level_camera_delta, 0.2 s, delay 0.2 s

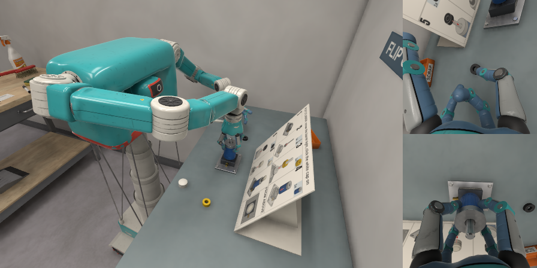R 115 529 653, 0 100 0, 90 0 44, 44, tips 0 -28 123, 29 0 123, 0 29 123, -28 0 123. L 190 554 857, 40 64 -66, -85 -1 -53, 36, tips 0 25 123, 98 0 106, 0 -25 124, 17 0 79. Base. Camera 1481, 0 58 81, 100 0 0

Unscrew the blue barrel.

R501499500500503500503t500498500i502500500m500502500r498500500 L500500500500500500501i500500500m500500500r500500501 B500500500
